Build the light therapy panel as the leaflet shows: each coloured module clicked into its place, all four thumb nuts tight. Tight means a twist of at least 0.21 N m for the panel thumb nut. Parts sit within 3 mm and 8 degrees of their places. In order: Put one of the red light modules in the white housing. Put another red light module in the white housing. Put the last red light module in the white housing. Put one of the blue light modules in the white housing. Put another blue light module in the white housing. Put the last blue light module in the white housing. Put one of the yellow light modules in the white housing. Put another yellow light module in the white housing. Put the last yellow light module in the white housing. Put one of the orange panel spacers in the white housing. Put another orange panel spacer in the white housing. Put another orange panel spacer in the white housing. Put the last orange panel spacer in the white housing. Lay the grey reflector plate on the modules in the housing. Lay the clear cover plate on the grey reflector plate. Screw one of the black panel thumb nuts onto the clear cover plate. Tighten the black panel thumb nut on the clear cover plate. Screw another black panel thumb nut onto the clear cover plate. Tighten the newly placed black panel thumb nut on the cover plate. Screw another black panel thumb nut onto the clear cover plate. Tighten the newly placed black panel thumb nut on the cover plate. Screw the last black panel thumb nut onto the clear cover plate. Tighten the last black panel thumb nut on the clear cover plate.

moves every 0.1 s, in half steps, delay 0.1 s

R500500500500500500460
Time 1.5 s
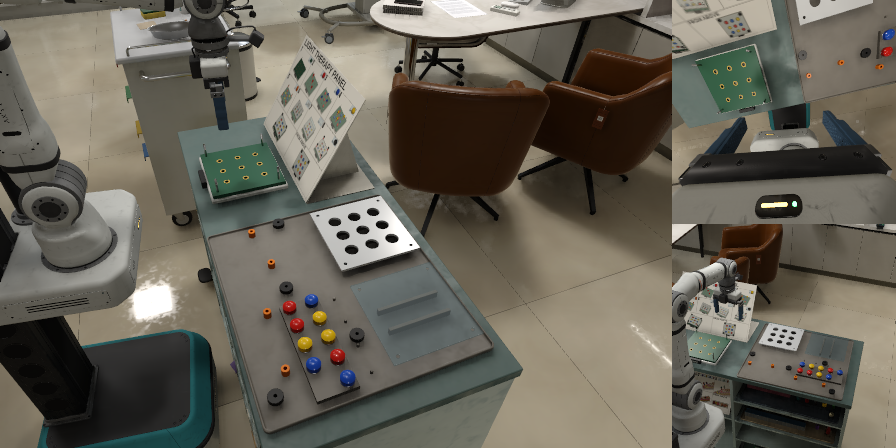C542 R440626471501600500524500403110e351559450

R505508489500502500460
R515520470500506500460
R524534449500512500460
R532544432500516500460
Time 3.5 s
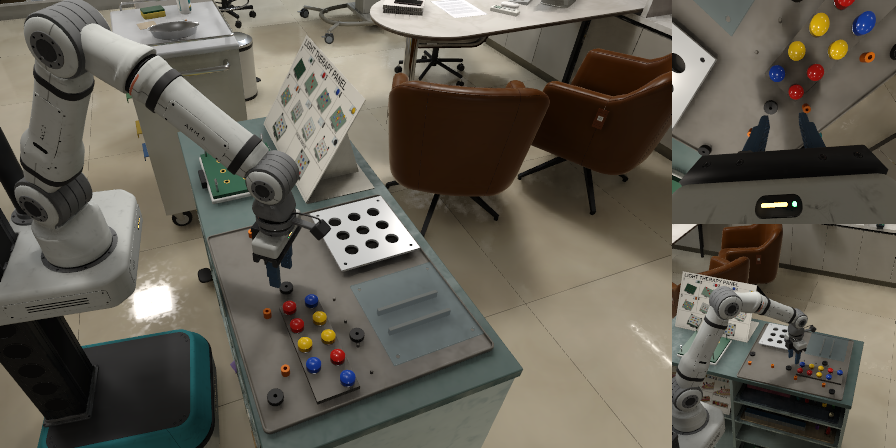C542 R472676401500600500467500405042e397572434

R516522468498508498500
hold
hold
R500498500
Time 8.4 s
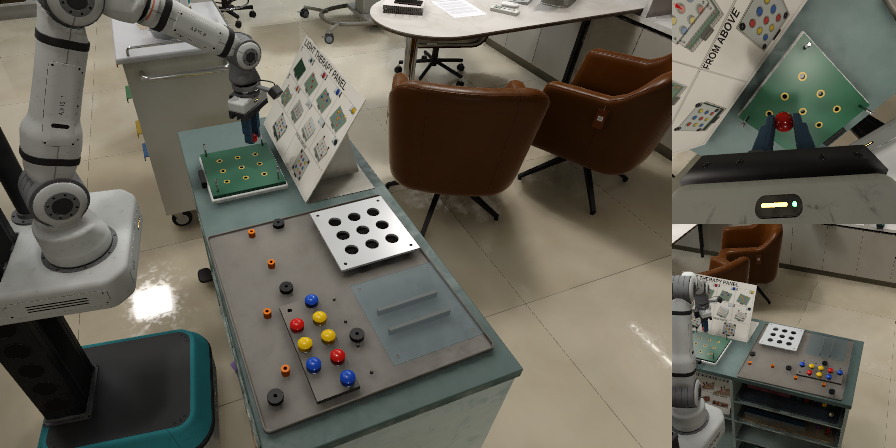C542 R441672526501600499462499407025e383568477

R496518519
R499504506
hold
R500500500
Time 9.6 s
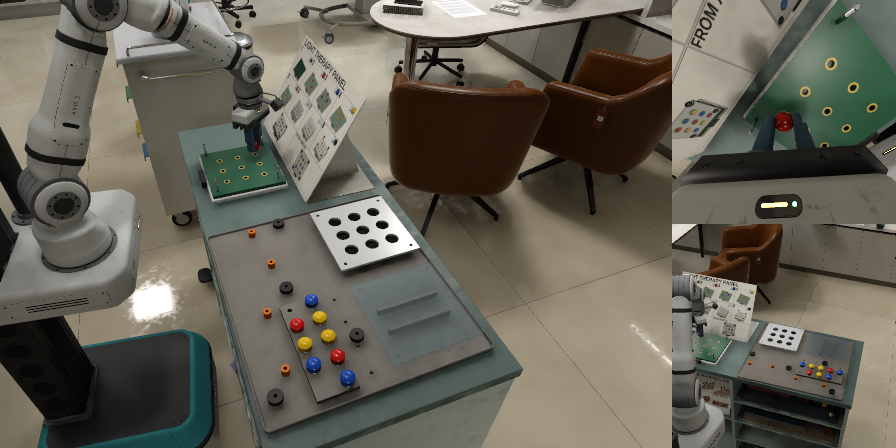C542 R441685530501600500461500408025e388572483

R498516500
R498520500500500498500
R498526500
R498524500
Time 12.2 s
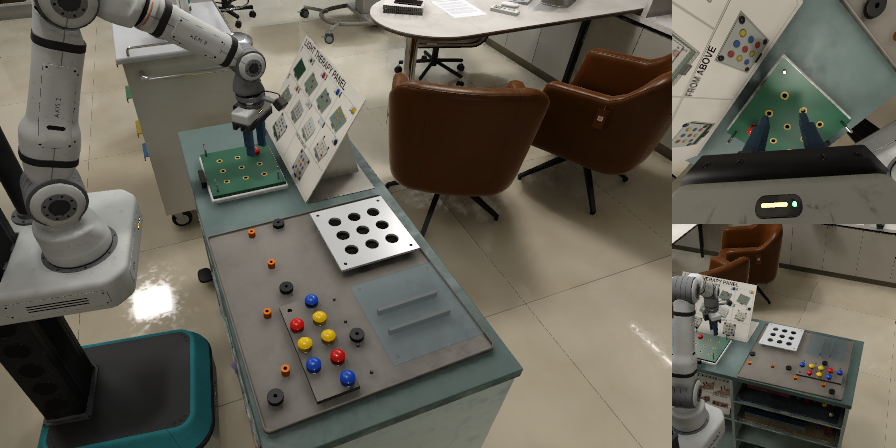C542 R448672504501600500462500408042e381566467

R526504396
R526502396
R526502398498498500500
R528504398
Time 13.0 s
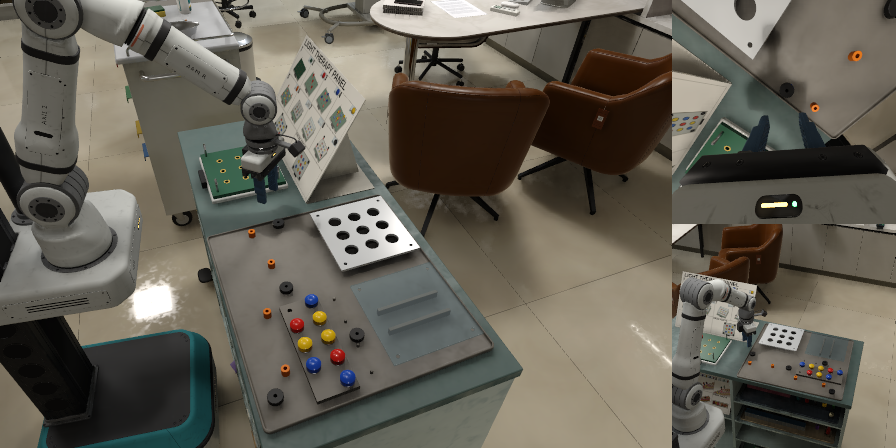C542 R459674462501600500462500407042e384565455

R530502394
R530502396
R528504396
R528506396
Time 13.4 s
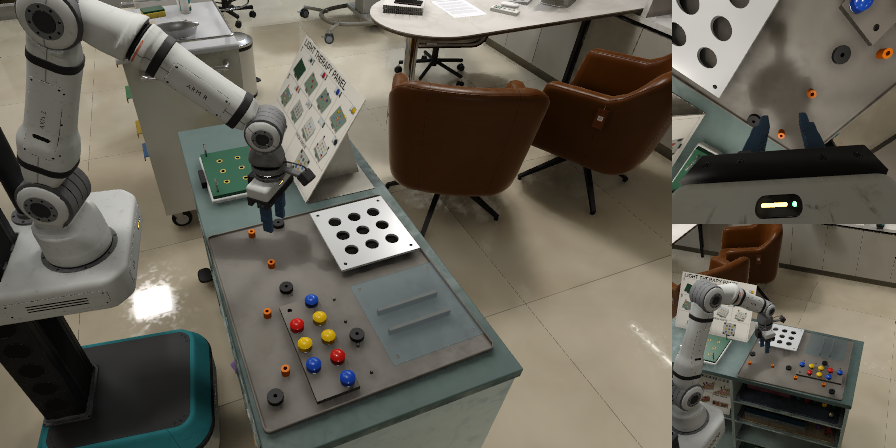C542 R465675436501600500462500407042e390567446

R526506394
R526506396
R526506398
R528508398
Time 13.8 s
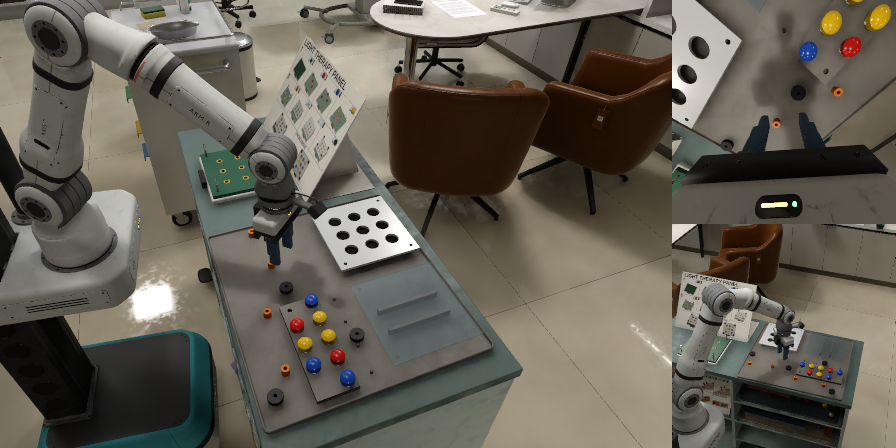C542 R470676416501600500462500407042e395570440

R528506396
R528502394500498500500
R523502403
R518514427
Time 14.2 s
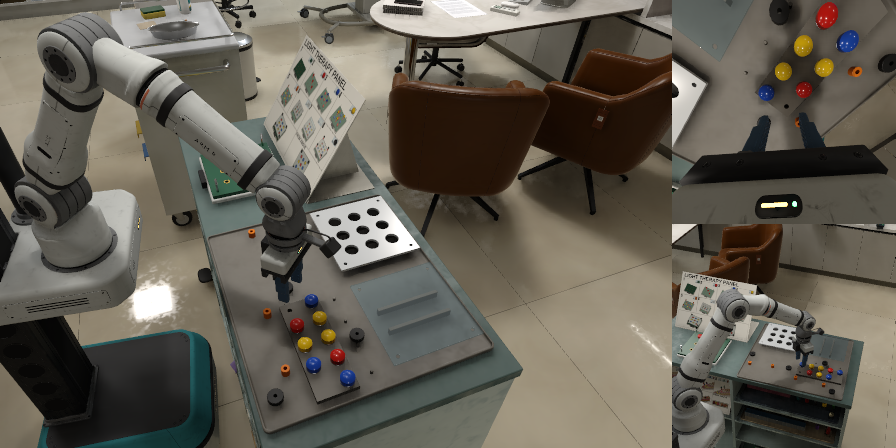C542 R476677394501600500463500407042e402576430

R511522456
R506514481
R501504494
hold
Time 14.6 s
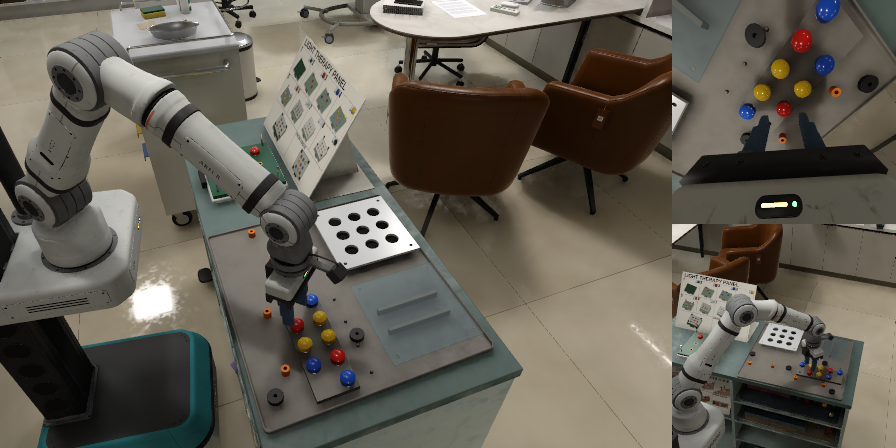C542 R478680385501600500463500407042e406580424

hold
R504518500
R506536499
R506542499
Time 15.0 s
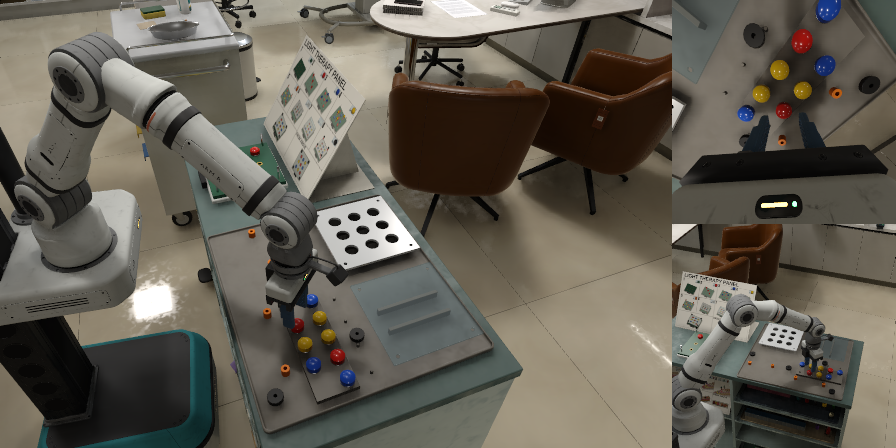C542 R479684385501600500463500407042e408582423

R502536502
R500526502
R500516500
hold
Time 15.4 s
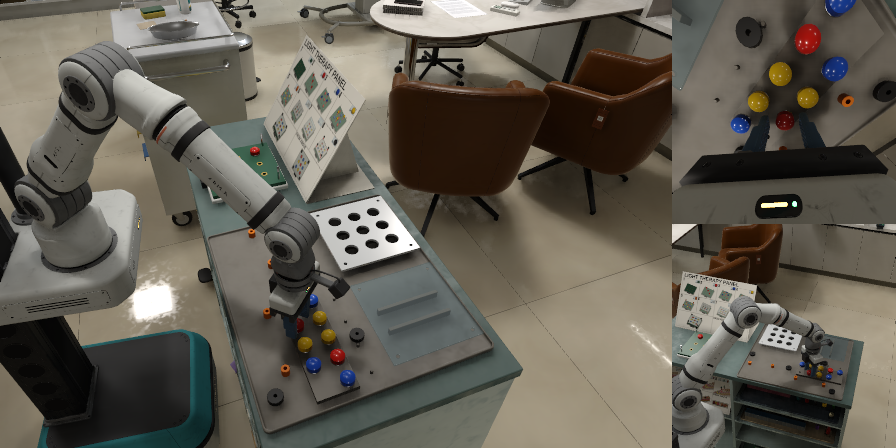C542 R479690385501600500463500407042e410584422

hold
R500500500500500500460
R500500500500500500460
R500500500500500500460
R500500500500500500465
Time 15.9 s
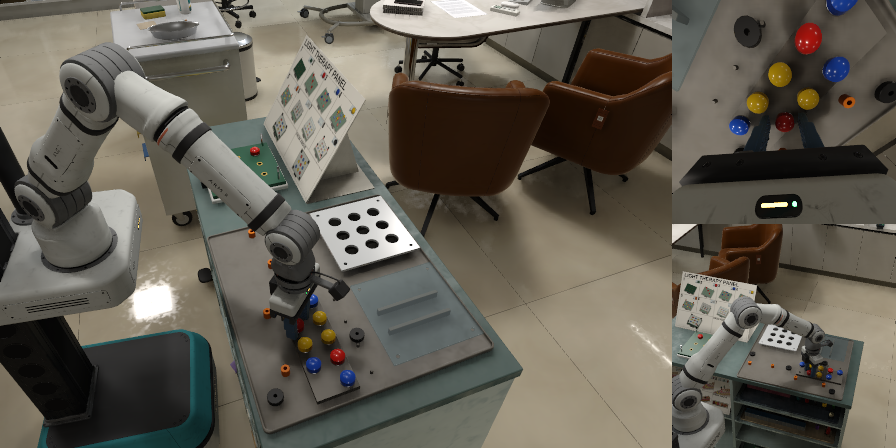C542 R479691385501600500463500407035e411584422

R500500500
hold
R500496500
R500474498
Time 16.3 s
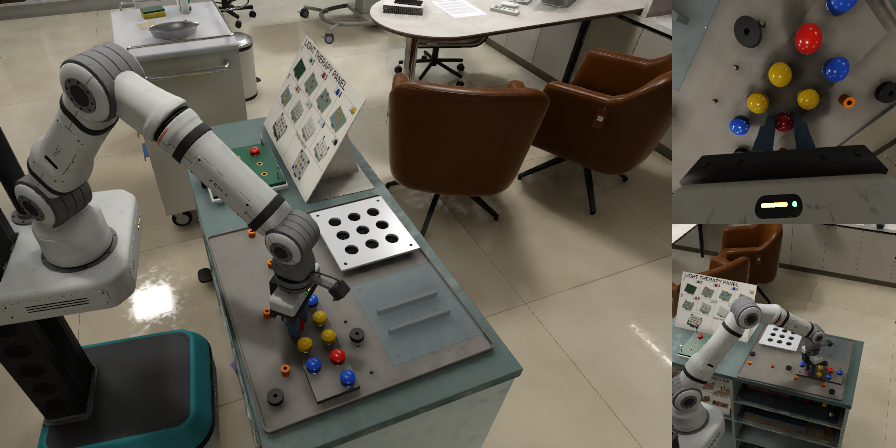C542 R479690385501600500463500407025e410584422

R498448498
R495424509
R491416525
R481438561
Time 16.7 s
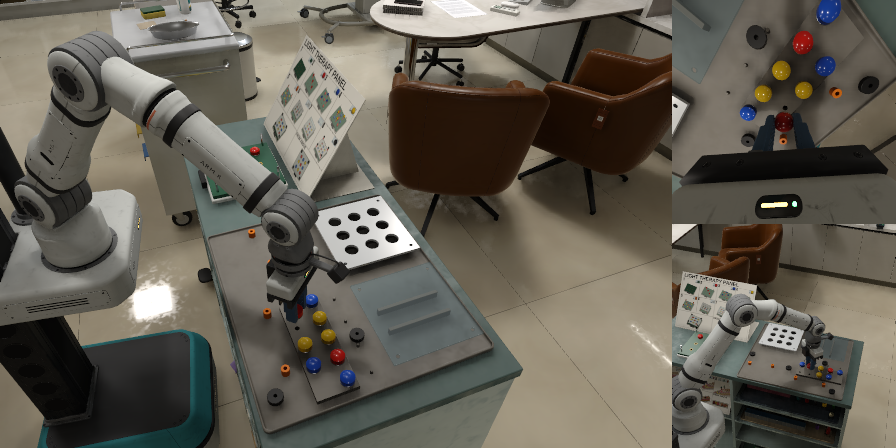C542 R479678386501600500463500407025e407580424

R470468590500500500500
R466486605
R464494607
R462500603
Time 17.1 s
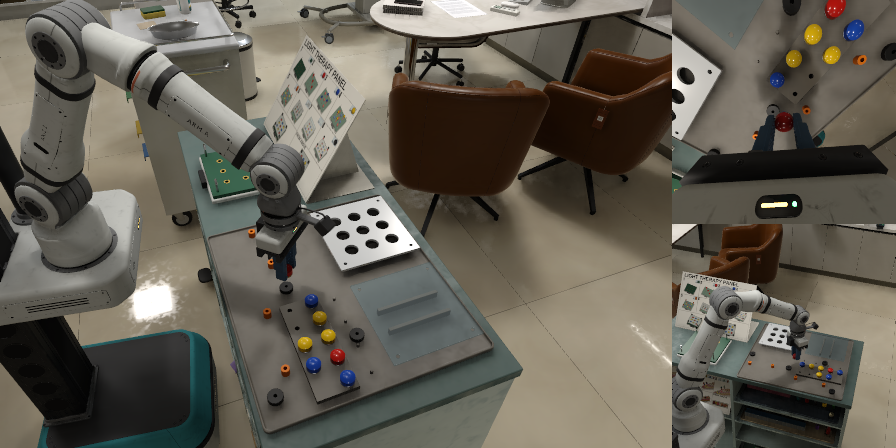C542 R472671406501600499463499407025e397572434

R458502602
R458500606500502500500
R462498607
R464498607
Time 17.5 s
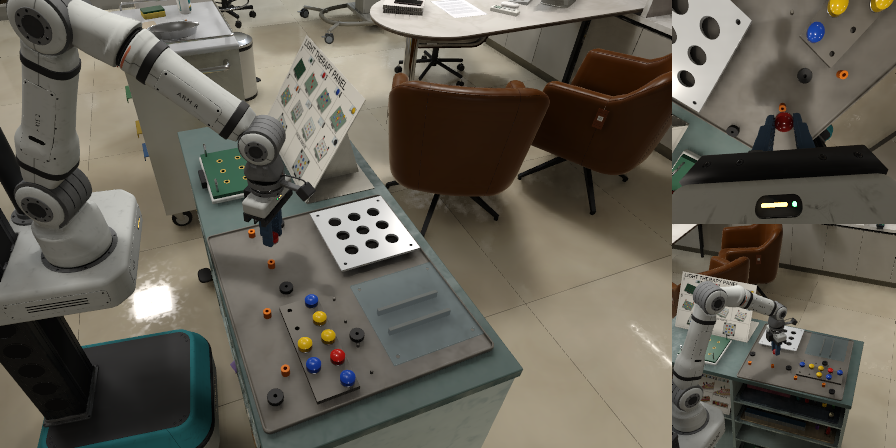C542 R464671429501600498462499407025e388567443

R464496605
R464494605
R464494605
R466496603502500502500
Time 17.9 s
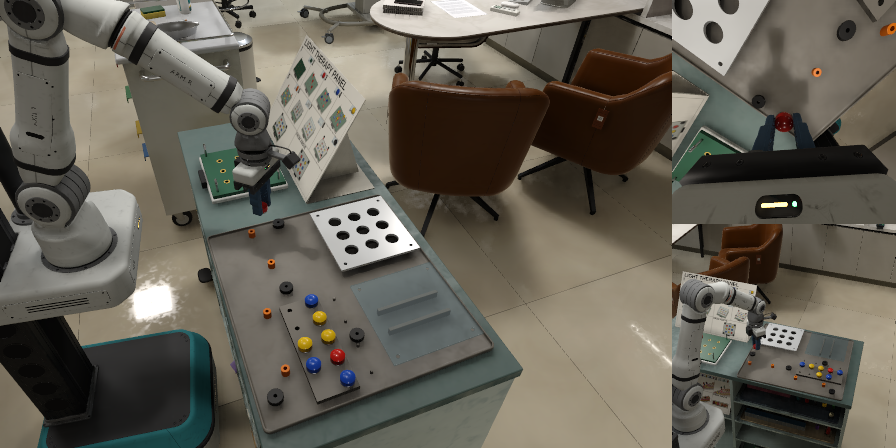C542 R456671452501600498462499407025e380564451

R466498601
R464500603
R462500607502502500500
R462502607
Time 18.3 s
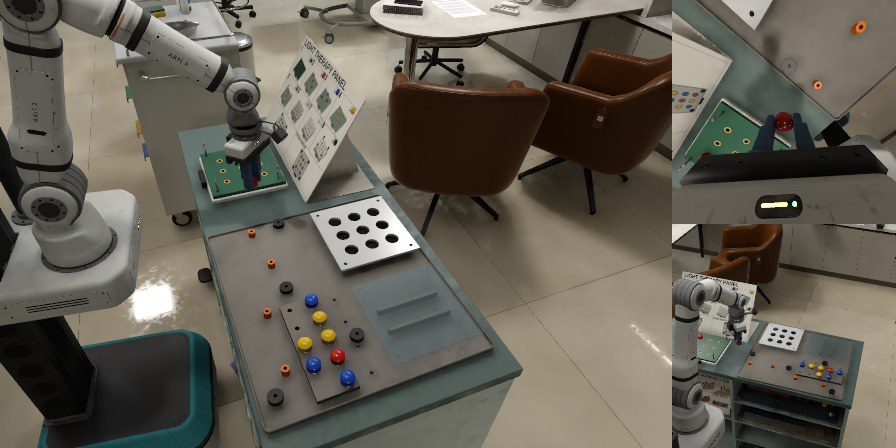C542 R447670477501600498462499408025e374562457

R464502607
R464502607
R464502607
R468508603
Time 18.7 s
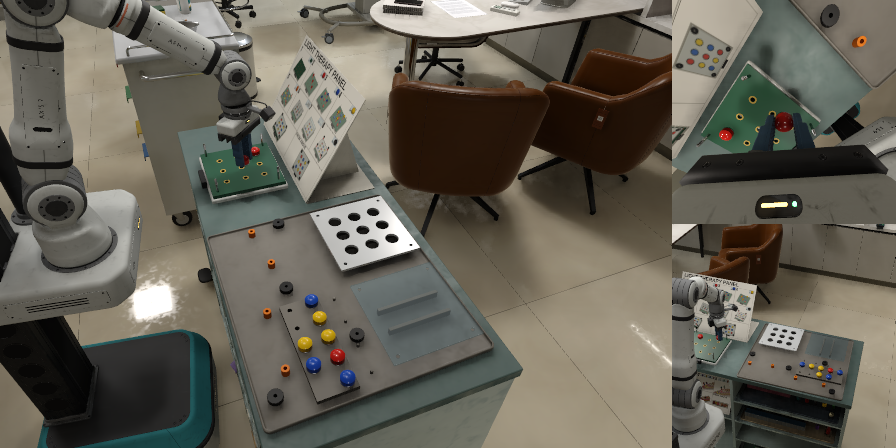C542 R439671497501600499461499408025e373563462

R475518594
R485534564
R494544533
R497530510
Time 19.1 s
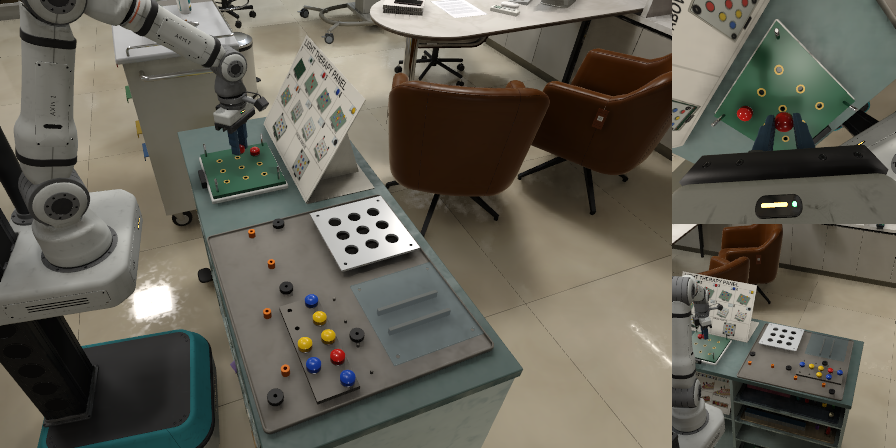C542 R434676514501600499462499408025e376564470

hold
hold
hold
hold
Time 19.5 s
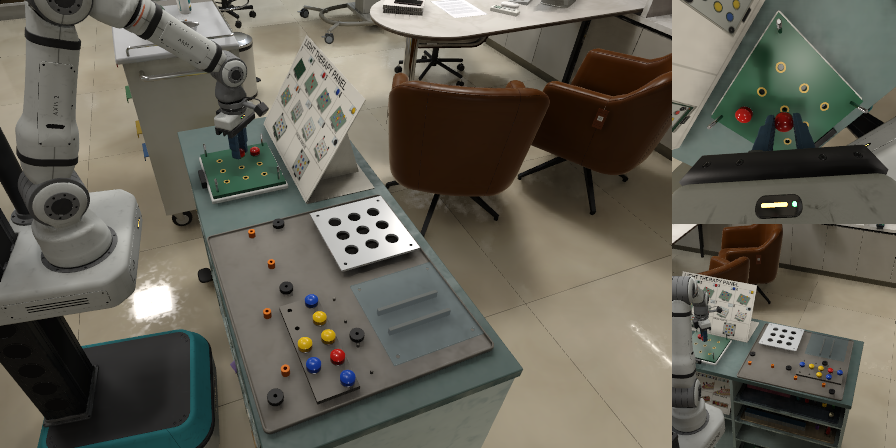C542 R434679514501600499461500408025e378565471

hold
R502518498
R502534498
R502534500
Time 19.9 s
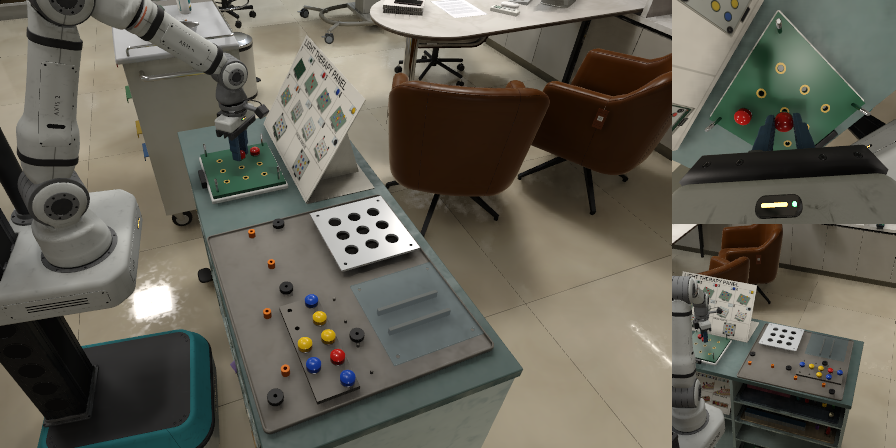C542 R434681514501600499461500408025e379566472

R500524500
R498518500
R500516498
R500520498
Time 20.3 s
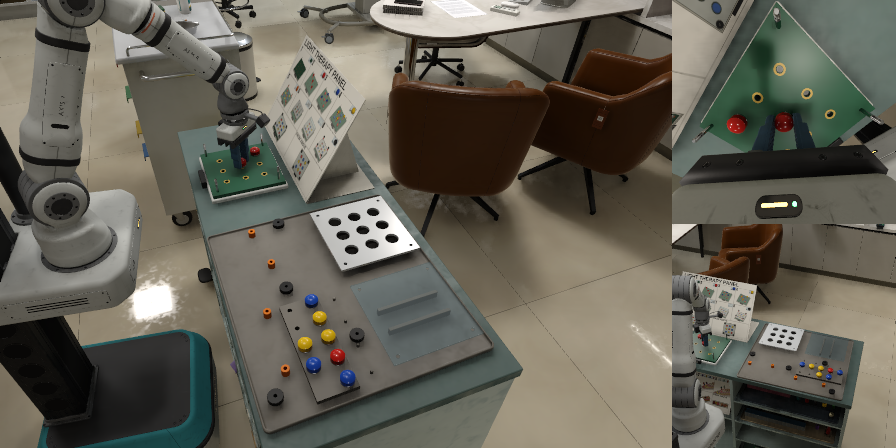C542 R434686514501600499462500408025e382567474

R500524498
R500520498
hold
R500508498
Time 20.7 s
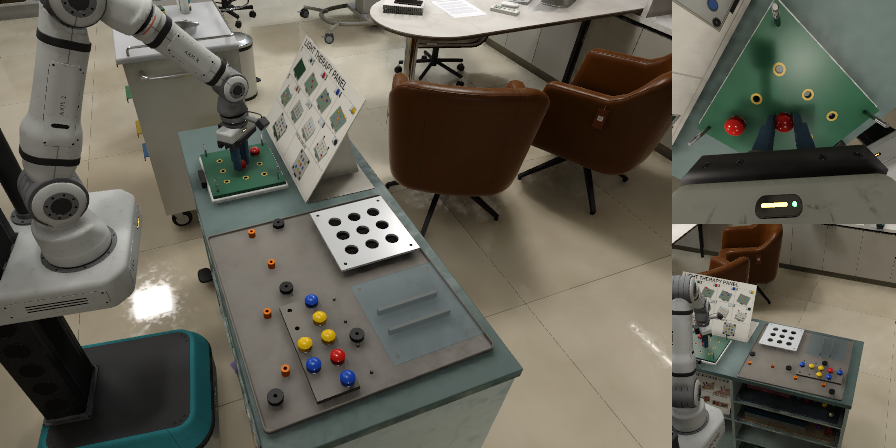C542 R434688514502600500461500408025e383567475

R500500498
R500498498
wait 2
R500498498500500500517
hold
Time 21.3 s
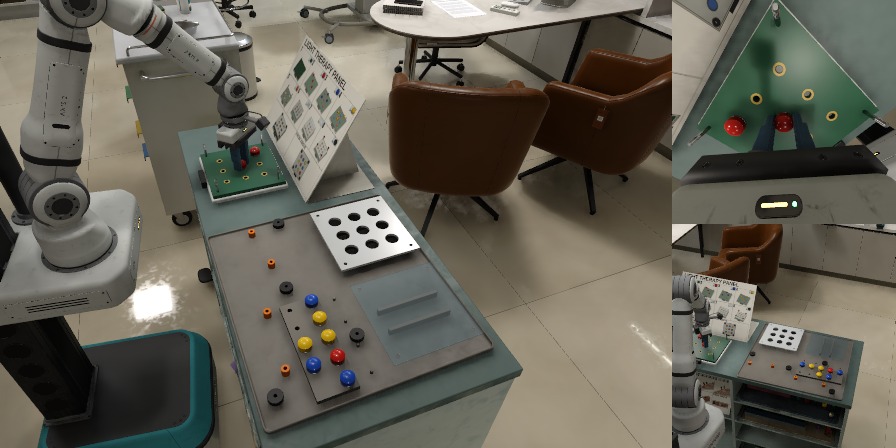C542 R434688514501600500461500408025e382567474

hold
hold
hold
hold
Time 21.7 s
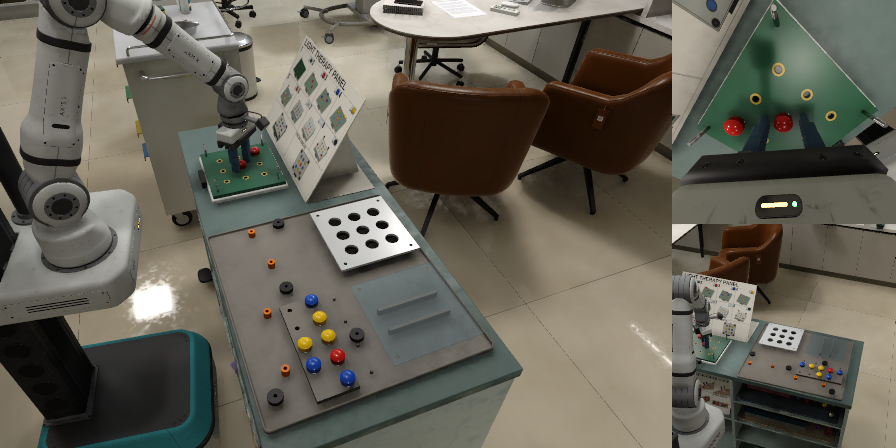C542 R434688514501600500461500408042e382567474

R500486500
R502462500
R505438489
R511424473
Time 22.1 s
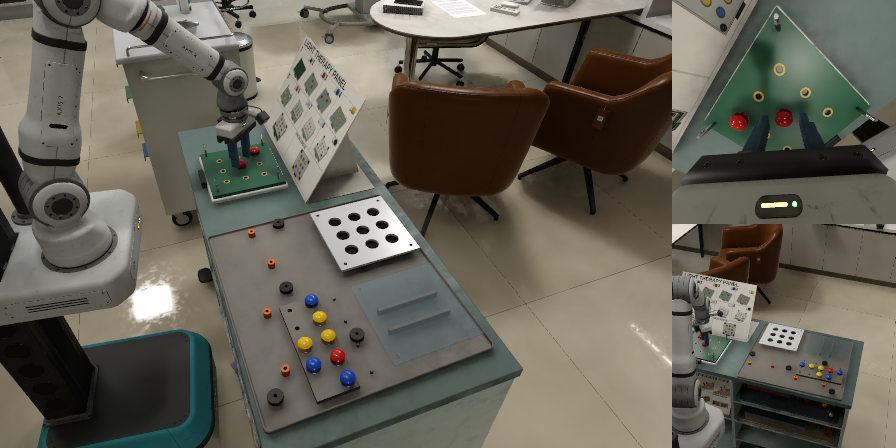C542 R434682514501600500462500408042e380566473

R520438449
R529470422
R539494405
R547502402
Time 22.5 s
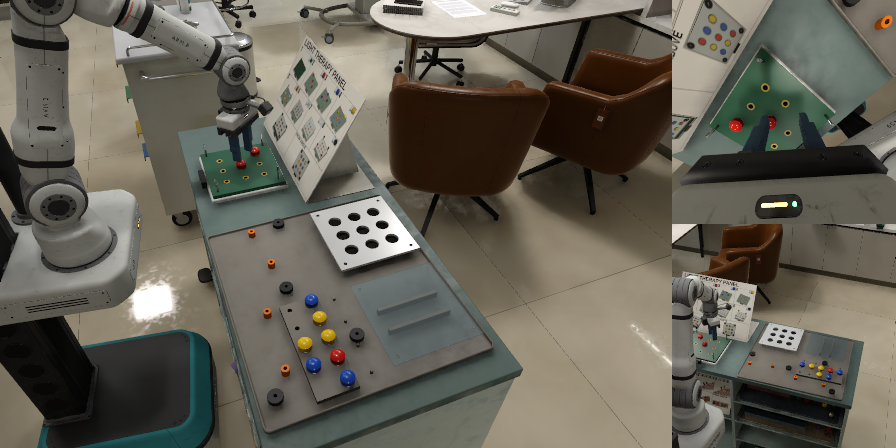C542 R441672498501600500461500408042e375563463

R547502402
R545502402
R543504402
R543506402
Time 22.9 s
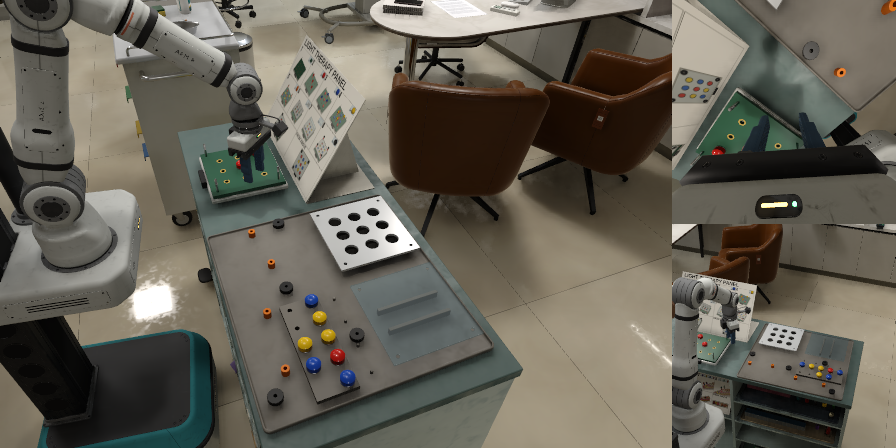C542 R450672477501600500461501408042e378563458

R545506402
R547506404498498500500
R547508404
R545510402
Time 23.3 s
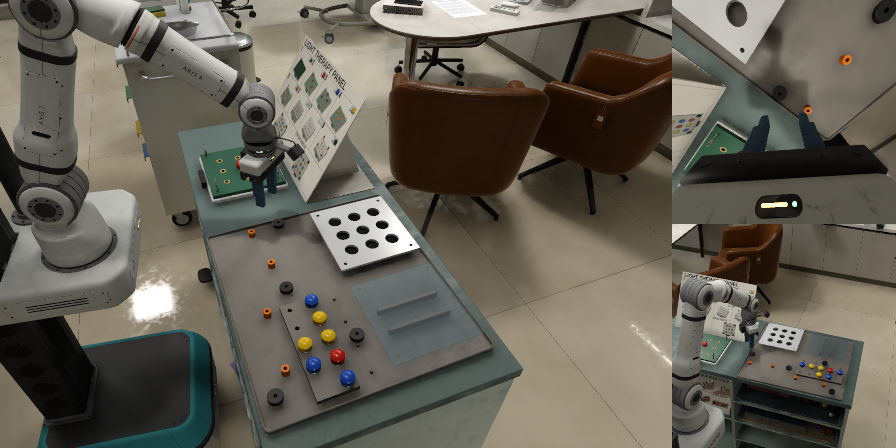C542 R459673458501600500462500407042e383565454

R543510400
R545508400
R545506400
R545504400
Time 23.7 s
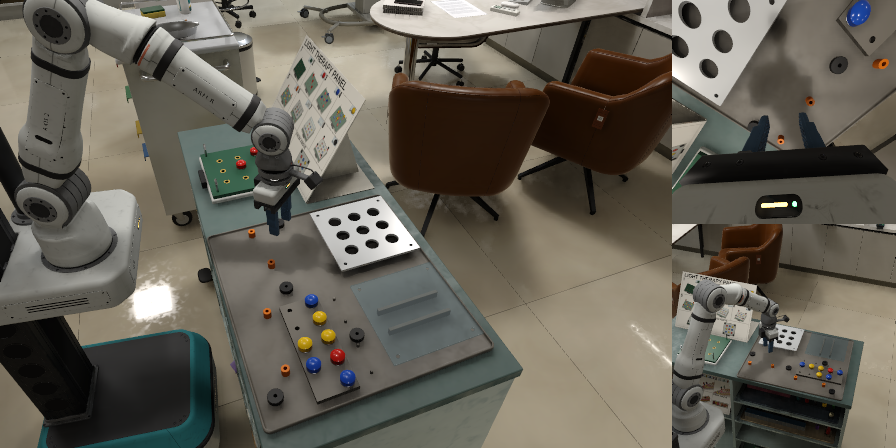C542 R469675437500600500462500407042e391568447

R541504403
R537506405
R535506407
R537506405
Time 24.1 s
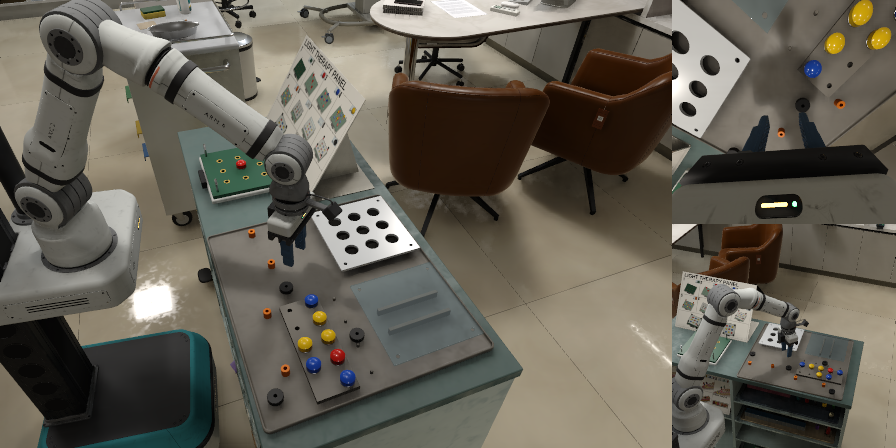C542 R477676416501600500462500407042e400573439

R539506405
R541504404
R543502404
R545504406
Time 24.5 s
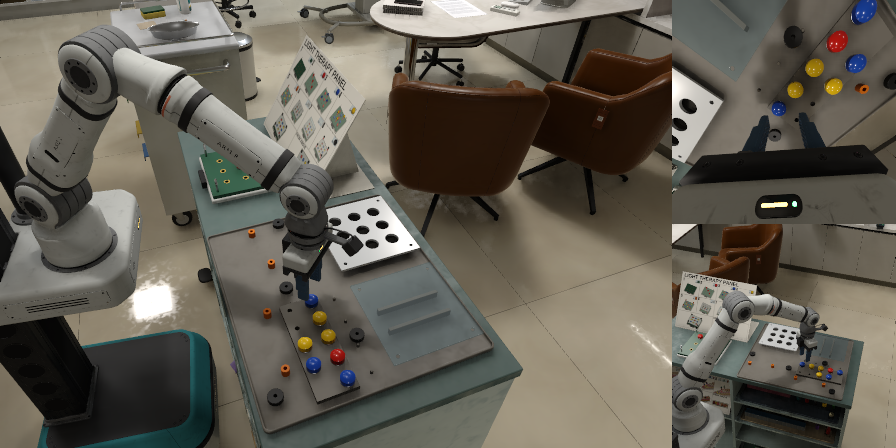C542 R486677395500600500462500407042e408580429

R545506406498498498500
R545504402
R538506415
R525518443500500500500
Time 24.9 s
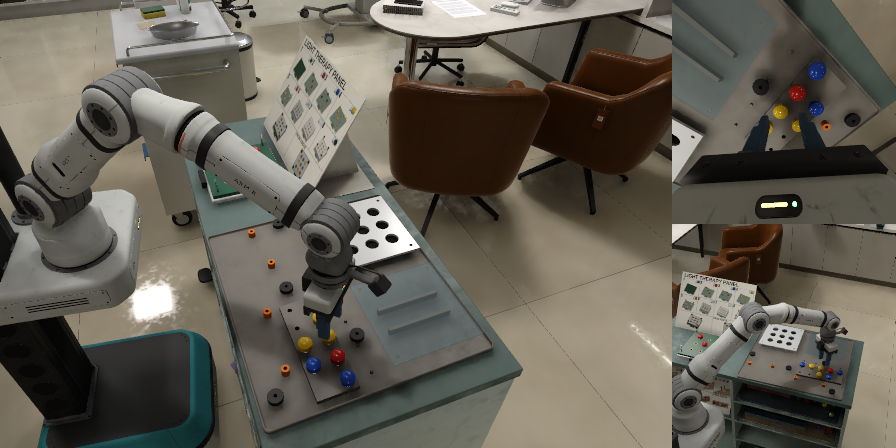C542 R497678372501600499463500407042e419595416

R513520470
R505510489
hold
hold
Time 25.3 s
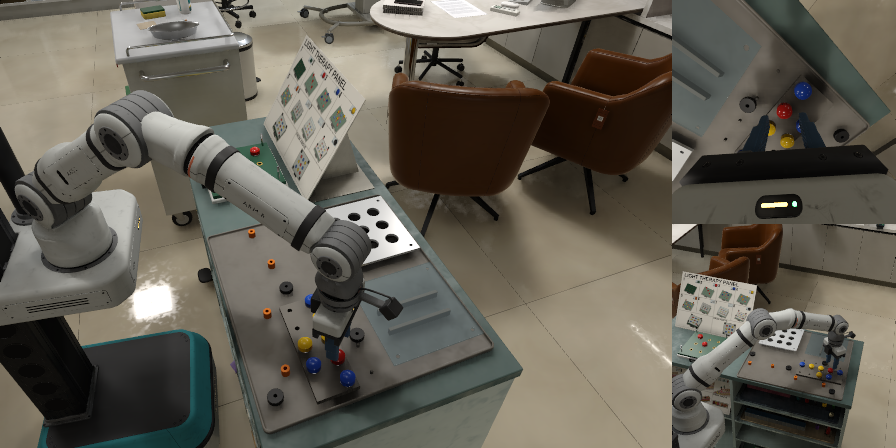C542 R498681368501600499463500407042e422599413

hold
R500518500
R500534500
R498540500
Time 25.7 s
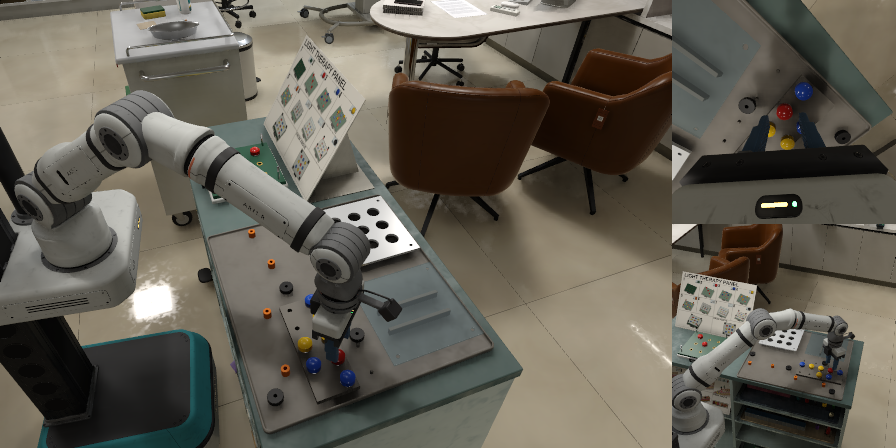C542 R498684368501600499463500407042e422599413

R498534500
R498522498
R500512498
R498506500
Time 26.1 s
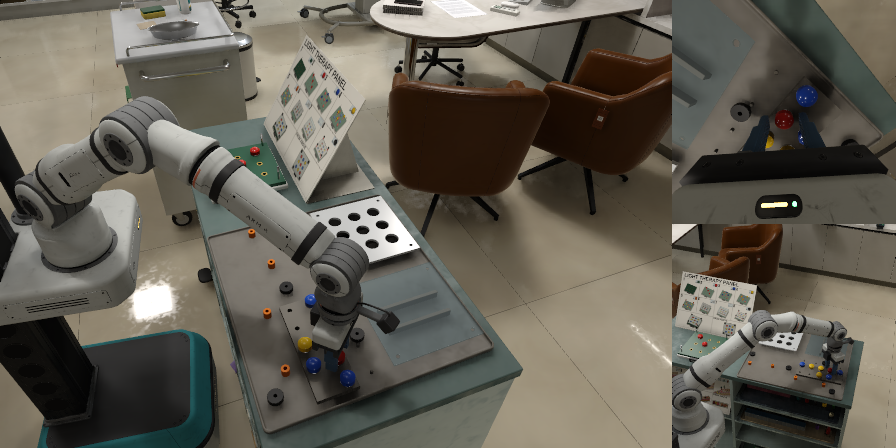C542 R498690368501600499463500407042e423601412

hold
hold
R500498500500500500460
R500498500500500500460
R500500500500500500460
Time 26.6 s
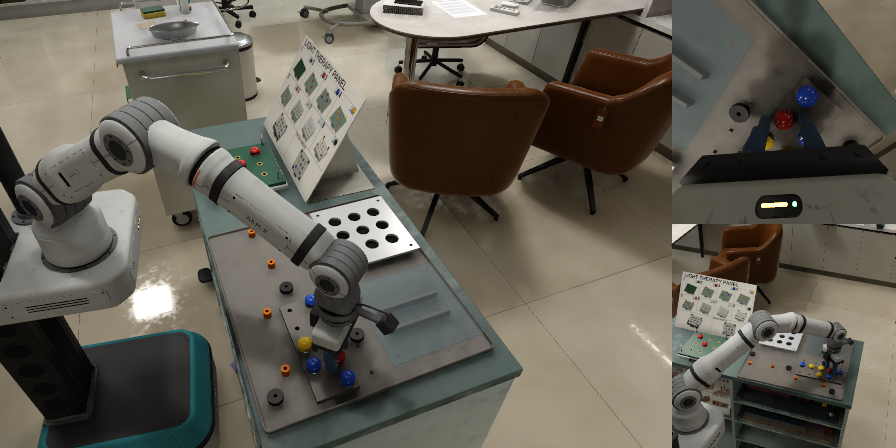C542 R498690368501600499463500407042e423601412

R500500500500500500465
hold
hold
R500496500
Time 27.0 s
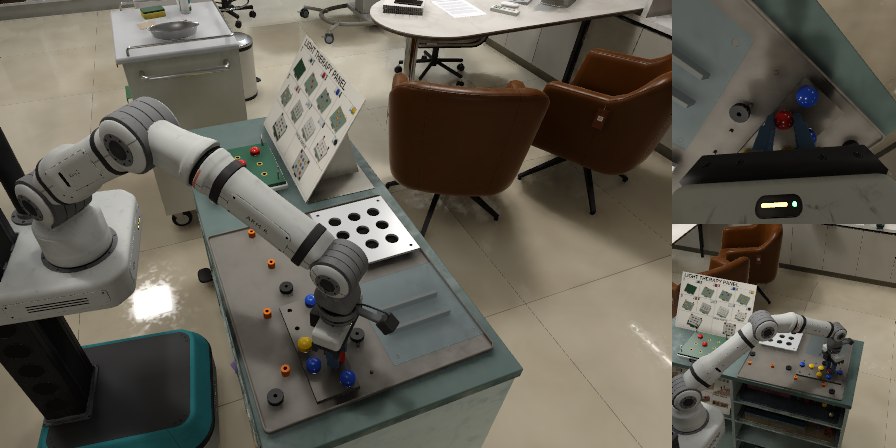C542 R498690368501600499463500407025e423601412

R500474498
R498448498
R493418509
R485408526
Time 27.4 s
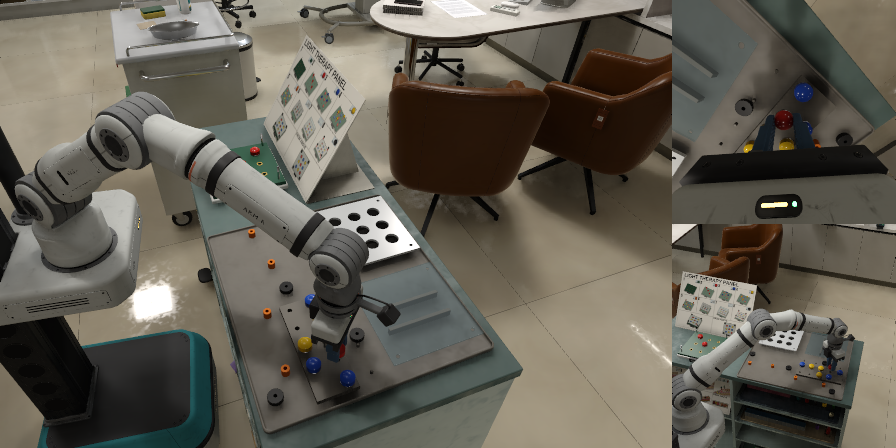C542 R497680369501600499463500407025e421597414

R469432558
R454468584
R449490599
R450498601
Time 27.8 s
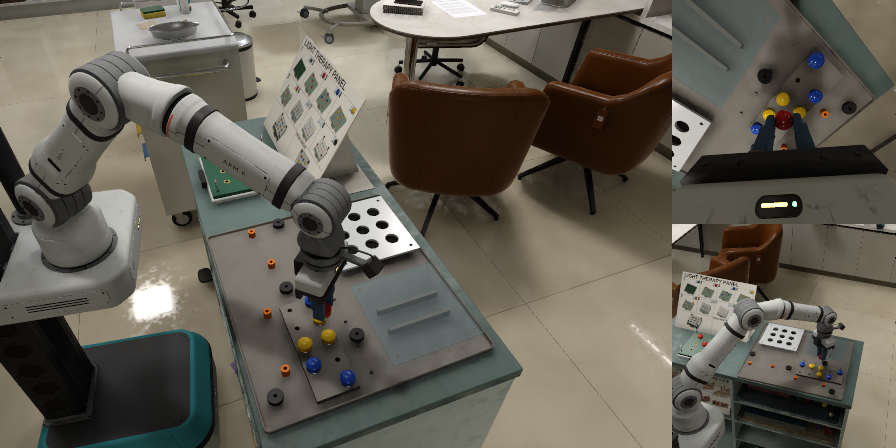C542 R489671385501600499463499407025e411583424

R450500601
R450500601
R449500599
R449500595
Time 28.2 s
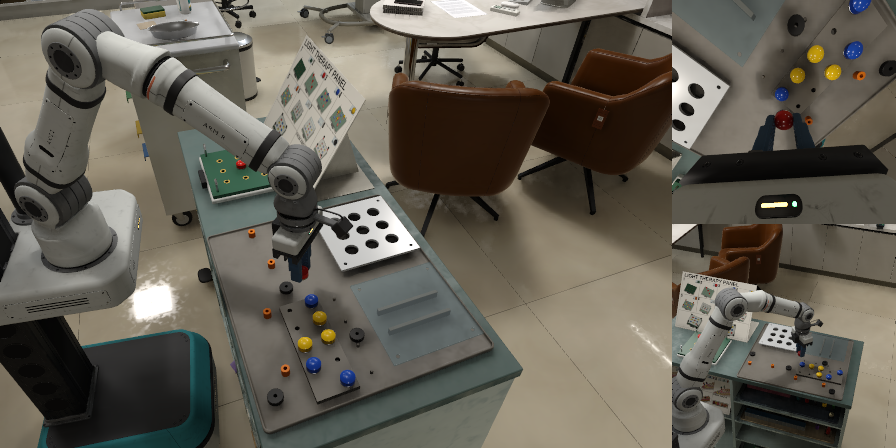C542 R479671404501600499463499407025e403575432

R447498593502502502500
R445496595
R443498595
R443498595500500500500
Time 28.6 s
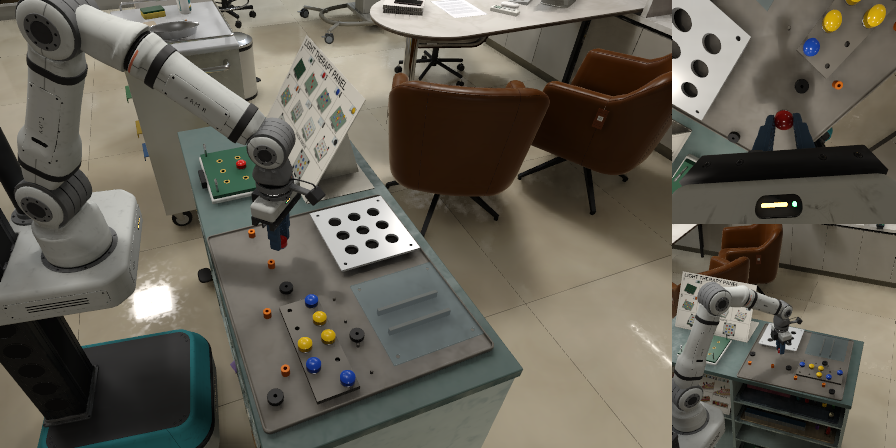C542 R467671425501600499462499407025e392568442

R445498595
R447496597
R451498596
R451498596
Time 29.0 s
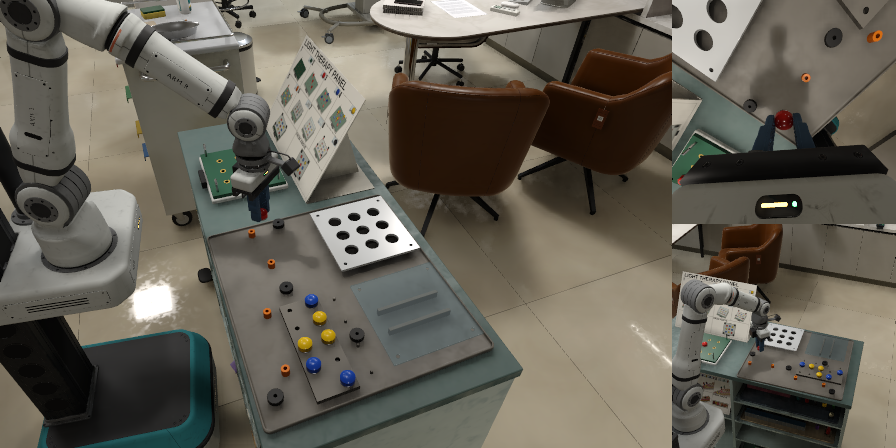C542 R454670448501600498462499407025e378563451

R449498597
R447498595
R449498595
R449498597
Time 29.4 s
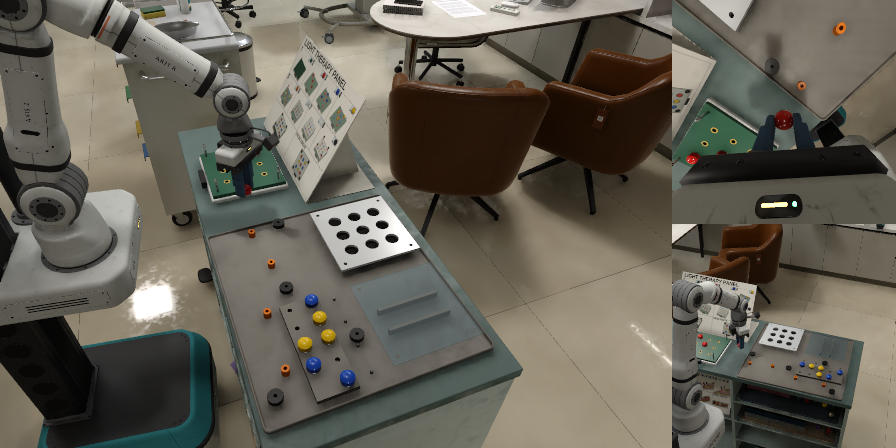C542 R444670466501600498462499407025e371561454

R449498595502502500500
R447500593
R451508592
R458518590
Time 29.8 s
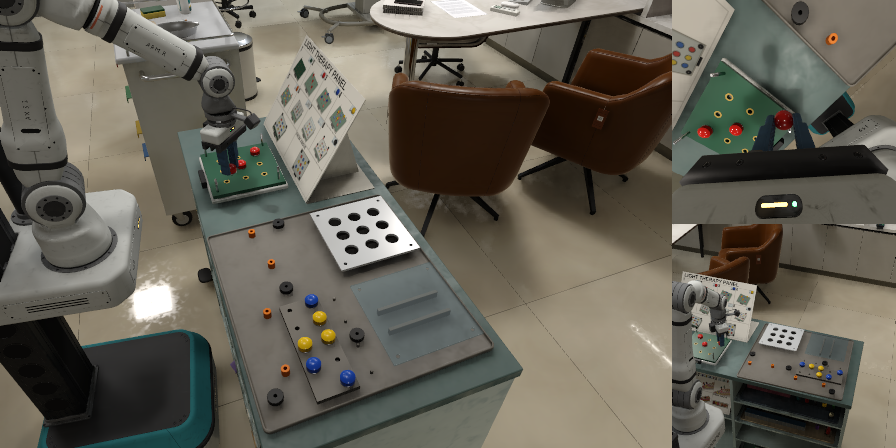C542 R432670487502600499461499408025e365560456

R471534562
R485542530
R495530511
hold
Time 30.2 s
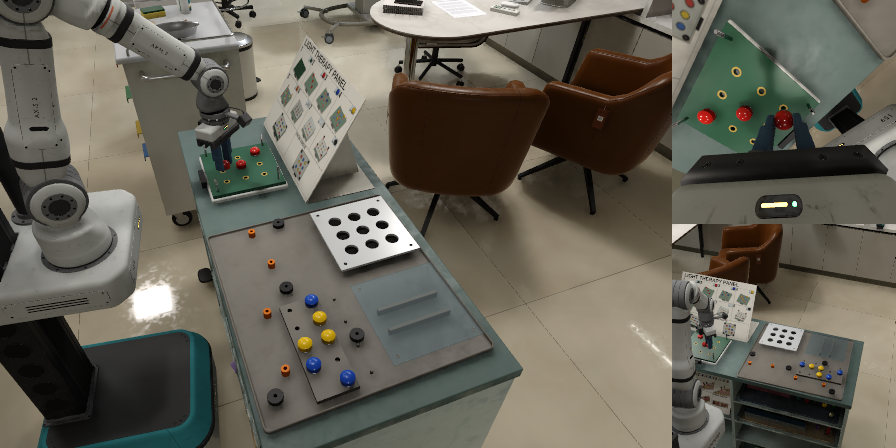C542 R427677498501600499461500408025e368561461

hold
hold
hold
hold
R500520500
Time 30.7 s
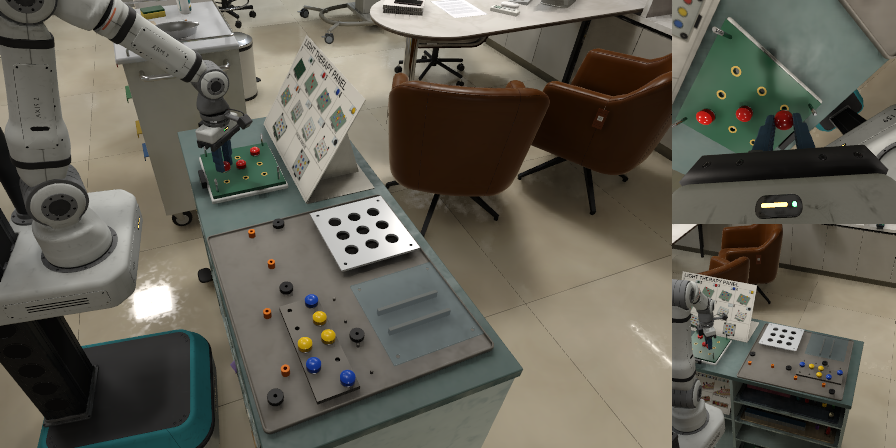C542 R427678498501600499461500408025e369561462

R498538500
R498538500
R500526498
R500520498
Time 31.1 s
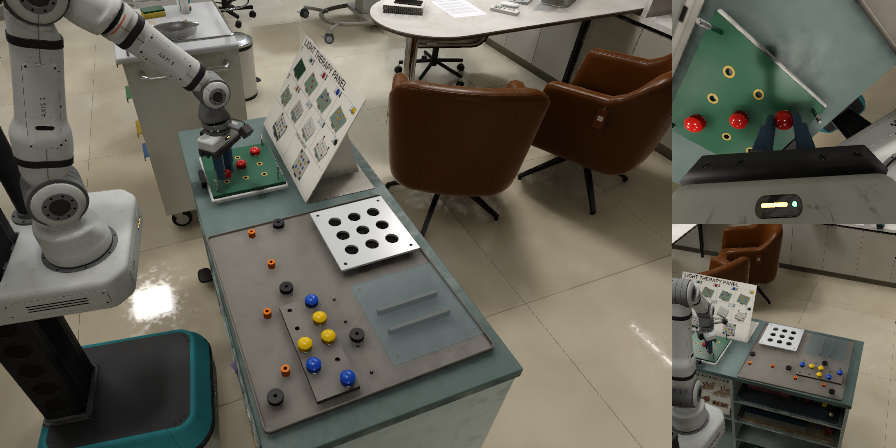C542 R426685498501600499461500408025e372562464

R500520500
R500522500
R500526500
R500522498
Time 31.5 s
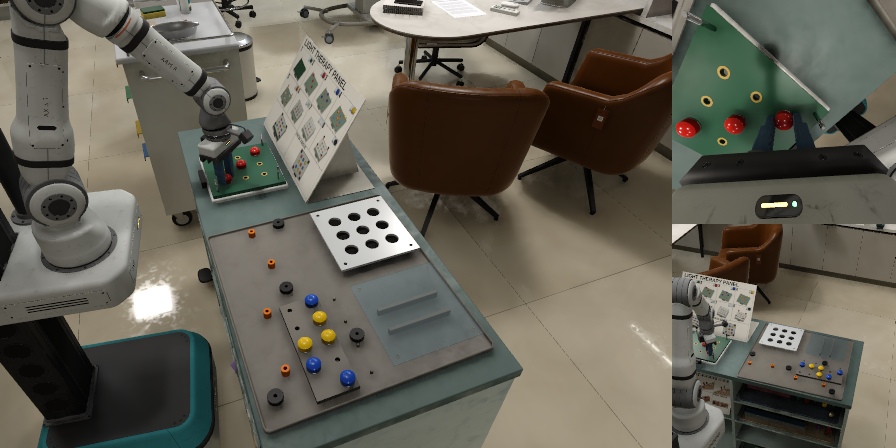C542 R426688498501600499461500408026e374563465

hold
R500510498
R500502500
R500500500
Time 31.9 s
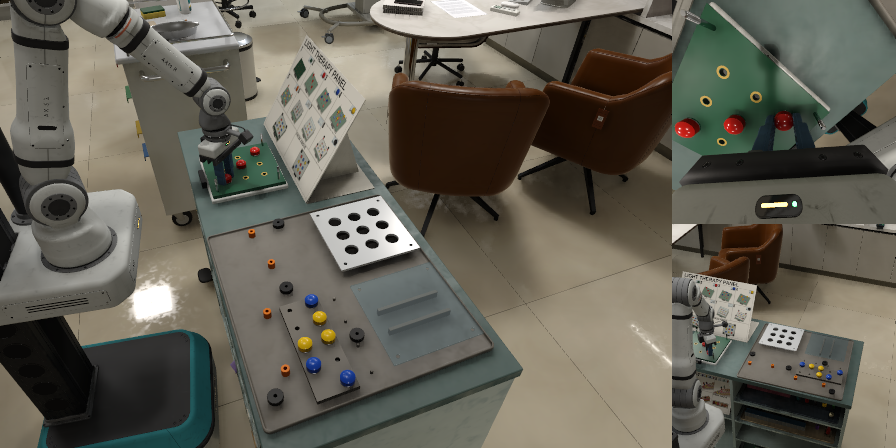C542 R426688498501600500461500408025e375563466

hold
hold
R500500500500500502517
hold
R500500500500500500500
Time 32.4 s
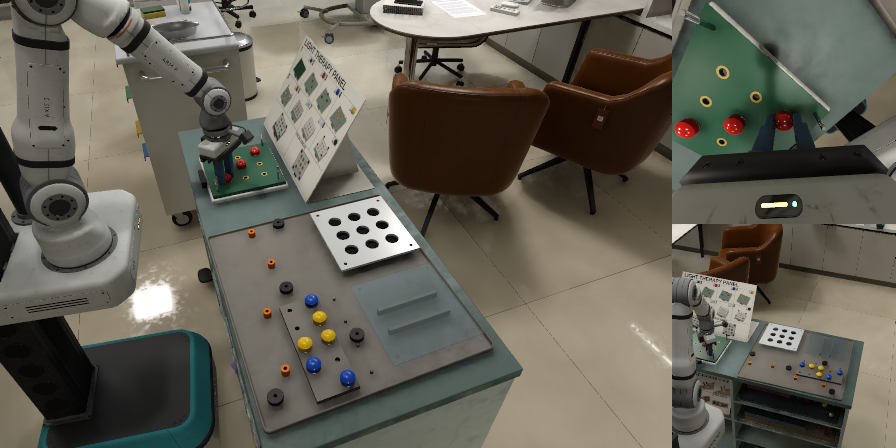C542 R426688498501600499461500408025e375563466

hold
hold
hold
R500486502
